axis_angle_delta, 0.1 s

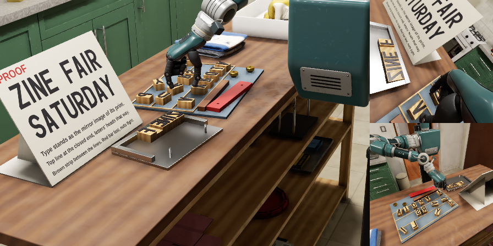R 480 -104 78, 0 0 -100, 83 55 0, 29, tips 15 16 124, 15 77 125, 7 43 74, -10 41 66, -22 39 60. Base. Camera -291 1236 664, 45 -79 -41, -88 -48 -5

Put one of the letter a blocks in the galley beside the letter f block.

position: 0.4 -4.1 0.1; rotation: 0.01 0.00 -1.00 10.0; gripper: 2.9; thumb: 0.0 -0.1 0.0; index: 0.0 0.0 0.0; middle: 0.0 0.0 0.0; ring: 0.0 0.0 0.0; little: 0.0 0.0 0.0
base: 0.0 0.0 0.0
